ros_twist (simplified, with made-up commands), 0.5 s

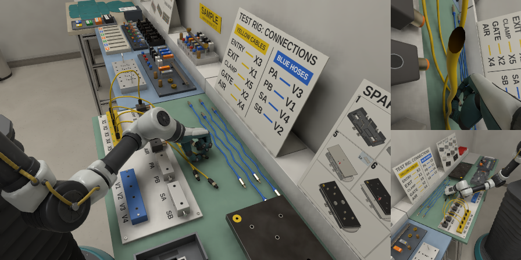R 418 -481 853, -12 -52 -84, 97 -23 0, 2, tips 17 34 107, 18 57 108, 6 46 62, -10 43 56, -22 42 51. Base. Camera -165 -668 1480, 72 27 -64, 35 -94 0

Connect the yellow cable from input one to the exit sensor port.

twist: {linear: {x: 0.000, y: 0.000, z: 0.000}, angular: {x: 0.00, y: 0.00, z: 0.00}}
gripper: {position: 0.010}
thumb: {thumb_x: -0.002, thumb_y: -0.034, thumb_z: 0.013}
index: {index_x: -0.005, index_y: 0.034, index_z: 0.012}
middle: {middle_x: 0.000, middle_y: -0.001, middle_z: 0.003}
ring: {ring_x: 0.000, ring_y: -0.001, ring_z: 0.002}
little: {little_x: 0.000, little_y: 0.000, little_z: 0.000}
cmd_vel: {linear: {x: 0.000, y: 0.000}, angular: {z: 0.000}}
